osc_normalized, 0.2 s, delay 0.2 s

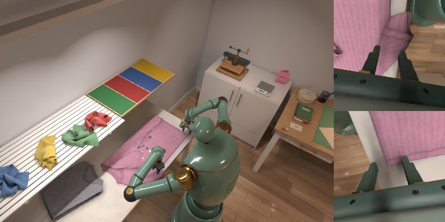R 389 -256 834, 0 0 -100, 100 3 0, 49. L 351 187 848, 0 0 -100, -99 14 0, 37. Base. Camera -153 901 2302, 39 -60 -70, -79 -61 8

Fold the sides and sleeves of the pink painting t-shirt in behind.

[-0.011, -0.004, -0.053, 0.000, 0.000, 0.000, 0.19, -0.004, -0.011, -0.067, 0.001, 0.006, 0.000, 0.42, 0.000, 0.000, 0.000]
